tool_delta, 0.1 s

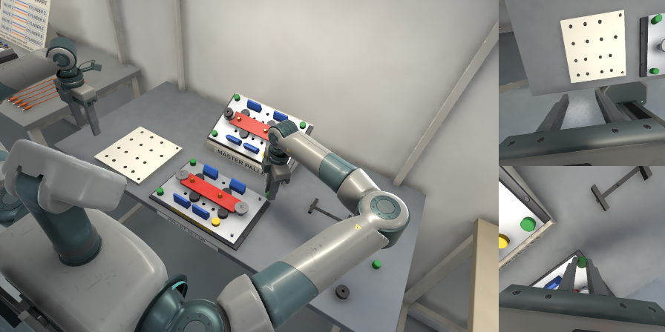R 146 786 660, 0 100 0, 23 0 -97, 22. L -486 682 817, 0 100 0, 86 0 -52, 66. Base. Camera 867, 7 71 71, 100 -9 0

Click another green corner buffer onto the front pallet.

R476482507501499500478 L500500500 B500500500
